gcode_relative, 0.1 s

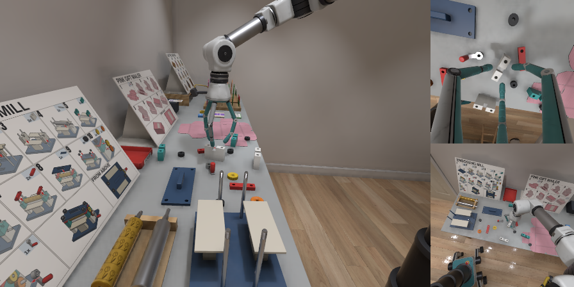R 357 -555 73, 0 0 -100, -65 -76 0, 52, tips 0 -33 200, 28 16 199, -28 16 200. Base. Camera 633 127 364, -34 -86 -38, -93 35 5

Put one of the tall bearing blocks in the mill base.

G91 G1 X-0.2 Y-0.1 Z-8.2 A0.0 B0.0 C0.0 S52.3
